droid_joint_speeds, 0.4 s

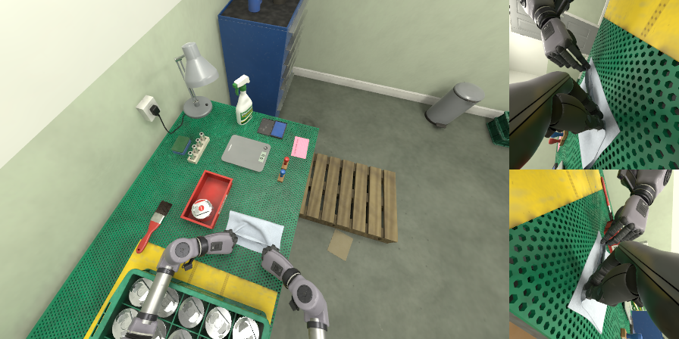R joints -39 -7 109 -128 45 54, 264 -57 22, 56 -2 -83, 18 98 10, 0, tips 14 42 125, 21 51 126, 5 50 126, -12 43 56, -28 40 51. L joints -26 11 102 -114 59 52, 302 115 23, 54 -16 -83, 14 98 -10, 0, tips 16 -41 126, 21 -54 127, 5 -46 124, -12 -42 56, -28 -40 51. Torso joints 491. Base. Head 6 63. Camera 222 7 823, 44 5 -89, 11 -99 0

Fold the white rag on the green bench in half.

[-0.01, 0.08, 0.03, 0.04, -0.01, 0.04, 0.82, -0.006, -0.096, 0.029, 0.006, 0.063, 0.012, 0.000, 0.062, 0.017, 0.000, -0.006, 0.017, 0.001, -0.002, 0.015, 0.01, 0.06, 0.00, 0.06, -0.01, 0.01, 0.82, -0.009, 0.100, 0.029, 0.006, -0.059, 0.012, 0.000, -0.063, 0.018, 0.001, 0.004, 0.019, 0.001, 0.005, 0.015, 0.000, 0.000, 0.000, 0.000, 0.00, 0.00]
